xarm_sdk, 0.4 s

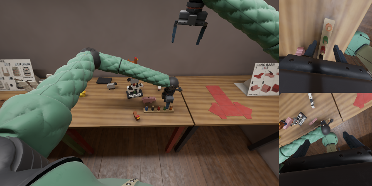R 762 -29 546, 0 0 -100, 0 -100 0, 110. L 713 -15 93, 1 0 -100, -95 -31 0, 56. Base. Camera 145 24 740, 68 21 -70, 30 -96 0
right.set_servo_cartesian([761.5, -29.2, 545.6, 179.9, 0.1, 0.0])
right.set_gripper_position(850)
left.set_servo_cartesian([712.6, -15.4, 93.3, -179.8, -0.2, -71.7])
left.set_gripper_position(429)
base.move(0.0, 0.0, 0.0)

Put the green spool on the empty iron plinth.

right.set_servo_cartesian([761.7, -29.1, 545.4, 179.9, 0.1, 0.0])
left.set_servo_cartesian([712.9, -14.5, 58.5, -179.8, -0.2, -71.6])
base.move(0.1, 0.2, 0.0)
